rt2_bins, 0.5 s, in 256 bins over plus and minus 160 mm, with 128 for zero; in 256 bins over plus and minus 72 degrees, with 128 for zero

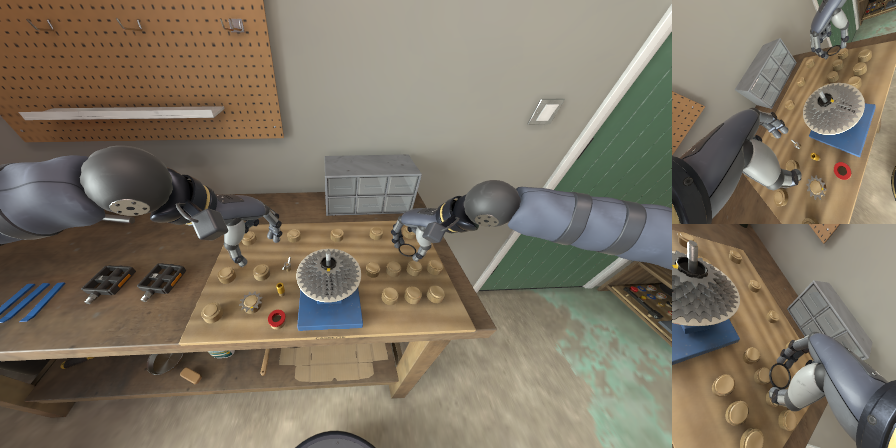R 511 -156 142, 2 1 -100, 82 58 2, 38, tips 15 18 124, 24 70 126, 6 71 126, -10 41 63, -21 39 57. L 426 163 225, 3 0 -100, -84 54 -3, 61, tips 15 -9 124, 23 -85 125, 6 -85 125, -10 -40 66, -22 -39 60. Base. Camera 134 3 543, 75 3 -66, 3 -100 0

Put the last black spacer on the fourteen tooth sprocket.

0 97 214 183 128 128 128 195 128 128 128 128 128 128 128 128 128 128 128 128 128 128 128 123 169 128 127 128 133 93 128 128 128 128 128 128 128 128 128 128 128 128 128 128 128 128 128 128
